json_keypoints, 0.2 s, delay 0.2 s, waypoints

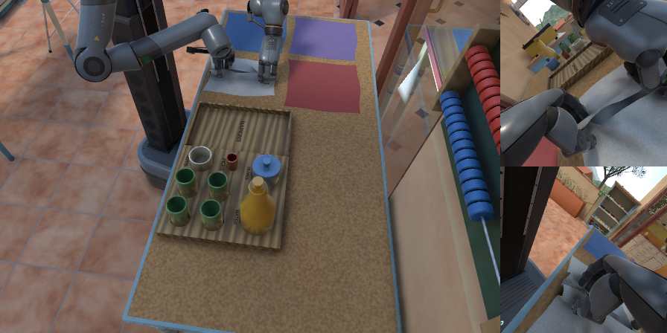R 254 -52 16, 0 2 -100, -25 97 2, 28, tips 20 26 123, 26 70 125, 6 71 125, -13 40 66. L 404 -17 16, 0 0 -100, -26 97 0, 31, tips 20 -24 123, 26 -71 124, 6 -72 124, -13 -41 67. Base. Camera 736 -952 836, -22 54 -81, 92 39 0
{"right": {"points": [254.5, -54.1, 136.0, 260.0, -75.4, 15.6, 247.8, -29.0, 16.4], "thumb": [19.8, 26.0, 122.6], "index": [25.7, 70.4, 124.6], "middle": [5.6, 70.7, 124.6], "ring": [-13.1, 40.3, 66.4]}, "left": {"points": [404.0, -16.9, 136.2, 397.4, 7.9, 16.2, 410.6, -41.7, 16.2], "thumb": [19.8, -24.0, 123.5], "index": [25.8, -71.5, 124.4], "middle": [5.6, -72.0, 124.2], "ring": [-13.1, -40.5, 66.6]}, "base": [0.0, 0.0, 0.000]}

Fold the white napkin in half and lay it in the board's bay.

{"right": {"points": [255.6, -54.4, 132.6, 257.3, -63.0, 12.5, 252.1, -43.1, 12.8], "thumb": [21.8, 37.1, 124.2], "index": [24.6, 61.5, 124.8], "middle": [5.6, 61.8, 124.5], "ring": [-13.3, 41.0, 66.2]}, "left": {"points": [403.6, -15.3, 132.7, 395.7, 12.4, 12.6, 410.8, -43.8, 12.8], "thumb": [18.8, -17.4, 123.4], "index": [25.6, -72.3, 124.5], "middle": [5.6, -72.8, 124.3], "ring": [-13.5, -40.5, 66.7]}, "base": [-0.1, 0.0, 0.000]}
